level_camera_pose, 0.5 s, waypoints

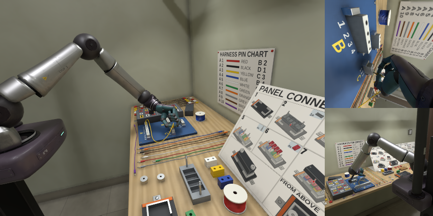R 13 351 652, 14 57 -81, 98 0 18, 0, tips 18 37 106, 21 54 108, 6 45 63, -10 43 55, -22 42 50. Base. Camera 405, -4 35 94, 99 12 0
R503588413514557419598500518000t500500500i500500500m500500500r500500500l500500500 B500500500

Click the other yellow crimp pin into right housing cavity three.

R502589416514557419598500518000t503515491i502485490r500500499
